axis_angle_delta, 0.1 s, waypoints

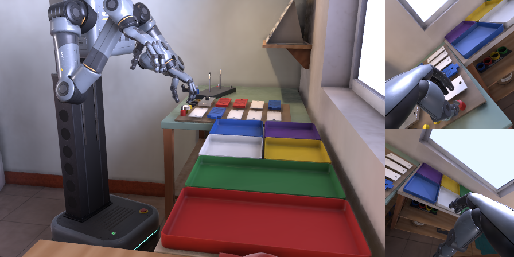R 453 -247 1043, 0 0 -100, 100 0 0, 96, tips 17 -13 122, 29 106 123, 6 107 125, -18 107 121. L 434 28 879, 1 -1 -100, -95 -30 0, 31, tips 16 -23 123, 26 -70 124, 6 -71 125, -13 -40 67. Base. Camera 1190 -1303 1198, -45 85 -28, 88 47 0

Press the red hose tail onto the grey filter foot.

right position: 0.0 0.0 0.0
left position: 0.0 0.0 -2.5; gripper: 3.1; thumb: 0.0 0.0 0.0; index: 0.0 0.0 0.0; middle: 0.0 -0.1 0.0; ring: 0.0 0.0 0.1
